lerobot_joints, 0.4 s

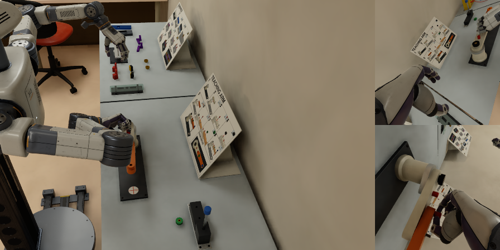R joints 83 13 -119 129 1 -96 39, 454 6 164, 80 -37 -47, 41 91 -3, 3, tips 18 33 106, 18 58 108, 6 44 65, -10 42 57, -22 41 52. L joints 88 98 -75 116 107 -66 -18, 421 410 305, 0 0 -100, -82 58 0, 65, tips 15 -7 125, 24 -87 126, 7 -87 126, -10 -41 66, -22 -39 60. Torso joints 730. Base. Camera 430 -1038 1119, 18 73 -65, 98 -20 6
{"right_j1.pos": 83.1, "right_j2.pos": 13.3, "right_j3.pos": -118.7, "right_j4.pos": 128.5, "right_j5.pos": 1.3, "right_j6.pos": -96.1, "right_j7.pos": 39.5, "right_grip.pos": 3, "right_thumb_x.pos": 17.9, "right_thumb_y.pos": 33.4, "right_thumb_z.pos": 106.1, "right_index_x.pos": 18.3, "right_index_y.pos": 58.5, "right_index_z.pos": 107.6, "right_middle_x.pos": 6.4, "right_middle_y.pos": 44.4, "right_middle_z.pos": 64.6, "right_ring_x.pos": -10.2, "right_ring_y.pos": 42.0, "right_ring_z.pos": 57.4, "right_little_x.pos": -21.7, "right_little_y.pos": 41.3, "right_little_z.pos": 52.3, "left_j1.pos": 88.0, "left_j2.pos": 98.1, "left_j3.pos": -75.4, "left_j4.pos": 116.2, "left_j5.pos": 106.7, "left_j6.pos": -65.6, "left_j7.pos": -17.7, "left_grip.pos": 67, "left_thumb_x.pos": 15.3, "left_thumb_y.pos": -7.0, "left_thumb_z.pos": 124.6, "left_index_x.pos": 24.0, "left_index_y.pos": -86.6, "left_index_z.pos": 125.6, "left_middle_x.pos": 6.7, "left_middle_y.pos": -86.6, "left_middle_z.pos": 125.5, "left_ring_x.pos": -9.8, "left_ring_y.pos": -40.7, "left_ring_z.pos": 65.6, "left_little_x.pos": -21.6, "left_little_y.pos": -39.1, "left_little_z.pos": 59.7, "t1.pos": 730.1, "forward.pos": 0.0, "left.pos": 0.0, "turn_left.pos": 0.0}

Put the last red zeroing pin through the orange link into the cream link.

{"right_j1.pos": 83.1, "right_j2.pos": 13.2, "right_j3.pos": -118.6, "right_j4.pos": 128.5, "right_j5.pos": 1.4, "right_j6.pos": -96.2, "right_j7.pos": 39.4, "right_grip.pos": 9, "right_thumb_x.pos": 17.8, "right_thumb_y.pos": 29.2, "right_thumb_z.pos": 106.3, "right_index_x.pos": 17.5, "right_index_y.pos": 63.0, "right_index_z.pos": 107.1, "right_middle_x.pos": 6.4, "right_middle_y.pos": 44.4, "right_middle_z.pos": 64.5, "right_ring_x.pos": -10.3, "right_ring_y.pos": 42.2, "right_ring_z.pos": 57.1, "right_little_x.pos": -21.4, "right_little_y.pos": 41.3, "right_little_z.pos": 52.3, "left_j1.pos": 87.9, "left_j2.pos": 98.2, "left_j3.pos": -75.4, "left_j4.pos": 116.2, "left_j5.pos": 106.8, "left_j6.pos": -65.6, "left_j7.pos": -17.7, "left_grip.pos": 67, "left_thumb_x.pos": 15.5, "left_thumb_y.pos": -7.2, "left_thumb_z.pos": 124.6, "left_index_x.pos": 24.0, "left_index_y.pos": -86.8, "left_index_z.pos": 125.6, "left_middle_x.pos": 6.6, "left_middle_y.pos": -87.5, "left_middle_z.pos": 125.5, "left_ring_x.pos": -9.8, "left_ring_y.pos": -40.6, "left_ring_z.pos": 65.3, "left_little_x.pos": -21.3, "left_little_y.pos": -38.8, "left_little_z.pos": 59.3, "t1.pos": 730.1, "forward.pos": 0.0, "left.pos": 0.1, "turn_left.pos": 0.0}
